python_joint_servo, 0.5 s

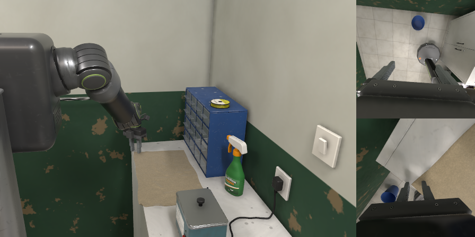R joints 42 21 36 18 -78 37, 623 -393 918, 1 -4 -100, -71 -70 2, 32. L joints 7 145 135 -41 61 -150, 311 320 1370, 0 0 -100, 0 -100 0, 110. Torso joints 921. Camera -749 -281 1576, 92 -22 -34, -22 -98 3
right.servo_j([0.730, 0.372, 0.626, 0.311, -1.369, 0.649])
right.gripper.move(0.032)
left.servo_j([0.129, 2.524, 2.357, -0.716, 1.063, -2.623])
left.gripper.move(0.110)
torso.move(0.921)

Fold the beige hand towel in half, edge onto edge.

right.servo_j([0.736, 0.369, 0.599, 0.309, -1.349, 0.645])
